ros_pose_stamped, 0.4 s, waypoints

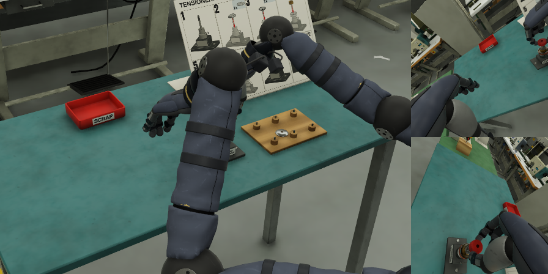R 701 0 116, -2 1 -100, 60 80 0, 11, tips 16 28 124, 16 64 126, 7 45 63, -10 42 56, -22 42 51. L 562 241 228, 0 0 -100, -100 0 0, 96, tips 15 12 123, 21 -106 124, 4 -106 125, -13 -107 122, -28 -104 102. Base. Camera -95 804 852, 60 -56 -58, -67 -74 3
right_pose: {position: {x: 0.7007, y: 0.0005, z: 0.1159}, orientation: {x: -0.319, y: -0.948, z: -0.002, w: 0.009}}
right_gripper: {position: 0.0112}
right_thumb: {thumb_x: 0.0157, thumb_y: 0.0283, thumb_z: 0.1245}
right_index: {index_x: 0.0157, index_y: 0.0639, index_z: 0.1256}
right_middle: {middle_x: 0.0067, middle_y: 0.0451, middle_z: 0.0628}
right_ring: {ring_x: -0.0098, ring_y: 0.0419, ring_z: 0.0561}
right_little: {little_x: -0.0218, little_y: 0.0416, little_z: 0.0509}
left_pose: {position: {x: 0.5622, y: 0.2406, z: 0.2283}, orientation: {x: 0.707, y: -0.707, z: 0.000, w: 0.000}}
left_gripper: {position: 0.0960}
left_thumb: {thumb_x: 0.0150, thumb_y: 0.0120, thumb_z: 0.1231}
left_index: {index_x: 0.0211, index_y: -0.1057, index_z: 0.1242}
left_middle: {middle_x: 0.0040, middle_y: -0.1062, middle_z: 0.1253}
left_ring: {ring_x: -0.0126, ring_y: -0.1069, ring_z: 0.1215}
left_little: {little_x: -0.0282, little_y: -0.1044, little_z: 0.1022}
base: {forward: 0.0000, left: 0.0000, turn_left: 0.000}

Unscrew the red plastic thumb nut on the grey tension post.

right_pose: {position: {x: 0.6999, y: 0.0004, z: 0.1157}, orientation: {x: -0.318, y: -0.948, z: -0.002, w: 0.009}}
right_gripper: {position: 0.0134}
right_thumb: {thumb_x: 0.0155, thumb_y: 0.0261, thumb_z: 0.1245}
right_index: {index_x: 0.0156, index_y: 0.0659, index_z: 0.1258}
right_middle: {middle_x: 0.0067, middle_y: 0.0452, middle_z: 0.0630}
right_ring: {ring_x: -0.0100, ring_y: 0.0414, ring_z: 0.0560}
right_little: {little_x: -0.0214, little_y: 0.0416, little_z: 0.0508}
left_pose: {position: {x: 0.5622, y: 0.2407, z: 0.2284}, orientation: {x: 0.707, y: -0.707, z: 0.000, w: 0.000}}
